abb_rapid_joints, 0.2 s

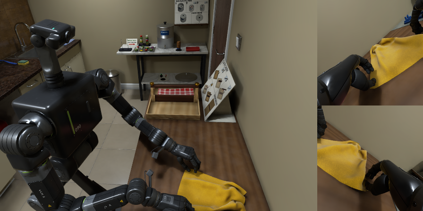R joints 9 6 -19 104 -7 -50 17, 525 -109 18, 41 6 -91, 90 12 42, 14, tips 16 35 123, 24 64 125, 7 64 126, -10 40 66, -22 40 59. L joints 18 25 -39 107 -10 -55 46, 514 117 22, 41 -5 -91, -90 10 -42, 21, tips 15 -29 124, 23 -65 125, 6 -64 126, -10 -40 66, -22 -39 59. Torso joints 328. Base. Camera 604 -589 833, -27 80 -54, 95 30 -4
T_ROB_R: MoveAbsJ [9.5,6.1,-19.4,103.9,-6.9,-50.1,17.1], vmax, fine, tool0;
T_ROB_R: g_MoveTo 14.4;
T_ROB_R: Set_thumb [15.7,34.9,122.9];
T_ROB_R: Set_index [23.8,64.1,125.5];
T_ROB_R: Set_middle [6.7,64.5,125.6];
T_ROB_R: Set_ring [-9.6,40.5,65.9];
T_ROB_R: Set_little [-21.6,39.5,59.0];
T_ROB_L: MoveAbsJ [17.7,24.8,-38.7,107.0,-9.6,-54.6,45.7], vmax, fine, tool0;
T_ROB_L: g_MoveTo 20.8;
T_ROB_L: Set_thumb [15.5,-28.7,124.0];
T_ROB_L: Set_index [23.5,-64.7,125.1];
T_ROB_L: Set_middle [6.4,-64.2,125.6];
T_ROB_L: Set_ring [-9.9,-40.3,66.2];
T_ROB_L: Set_little [-21.5,-39.5,59.3];
Set_torso [328.4];
Set_base [0.0,0.0,0.0];

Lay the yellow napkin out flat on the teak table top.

T_ROB_R: MoveAbsJ [9.3,6.1,-19.4,103.4,-7.0,-49.9,17.2], vmax, fine, tool0;
T_ROB_R: g_MoveTo 32.8;
T_ROB_R: Set_thumb [13.5,16.2,125.6];
T_ROB_R: Set_index [23.8,64.2,125.5];
T_ROB_R: Set_middle [6.7,64.6,125.6];
T_ROB_R: Set_ring [-9.6,40.5,65.5];
T_ROB_R: Set_little [-21.5,39.5,59.0];
T_ROB_L: MoveAbsJ [17.4,25.0,-38.9,106.3,-10.0,-54.2,45.7], vmax, fine, tool0;
T_ROB_L: g_MoveTo 36.8;
T_ROB_L: Set_thumb [8.5,-12.0,125.1];
T_ROB_L: Set_index [23.6,-64.8,125.4];
T_ROB_L: Set_middle [6.4,-63.9,125.4];
T_ROB_L: Set_ring [-9.9,-40.2,66.5];
T_ROB_L: Set_little [-20.9,-39.1,59.8];
Set_base [0.0,0.1,0.0];
